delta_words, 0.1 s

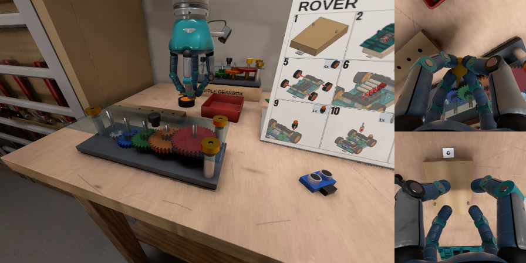R 649 56 -41, 0 100 0, -43 0 90, 37, tips 0 -25 123, 26 0 123, 0 25 123, -25 0 123. L -11 97 314, 0 100 0, 99 0 -16, 13, tips 0 12 123, 13 0 123, 0 -14 123, -13 0 122. Base. Head 26 33. Camera 195, 0 55 84, 100 0 0

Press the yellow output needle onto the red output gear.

R right 0 close 1t500500500i500500500m500500500r500500500 L up 5 near 6 ccw 8 close 13t500485491i477499485m500525484r523499486 B500500500
